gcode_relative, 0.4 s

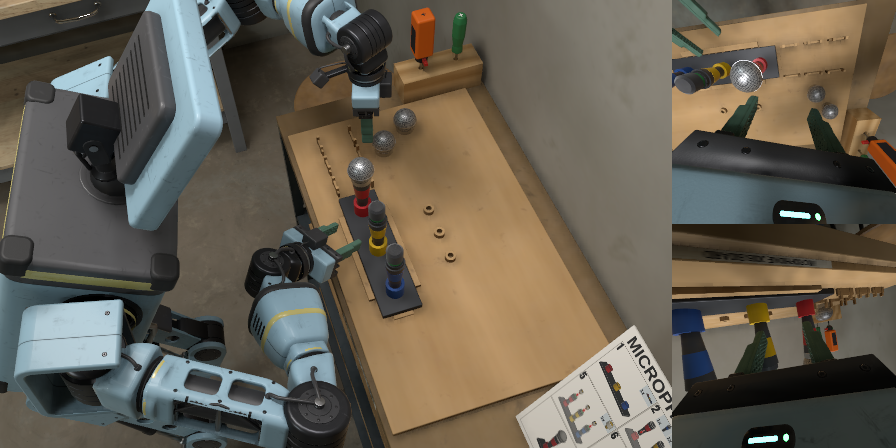R 455 46 83, 68 57 -46, -65 76 -2, 50. L 529 207 226, 0 0 -100, 16 99 0, 70. Base. Camera 430 -739 1291, 1 56 -83, 99 -11 -6

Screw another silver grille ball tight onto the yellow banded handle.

T1 G91 G1 X23.9 Y-26.8 Z0.7 A0.0 B0.4 C0.5 S50.2
T2 G91 G1 X29.5 Y69.4 Z-31.0 A-0.2 B0.1 C15.0 S70.0
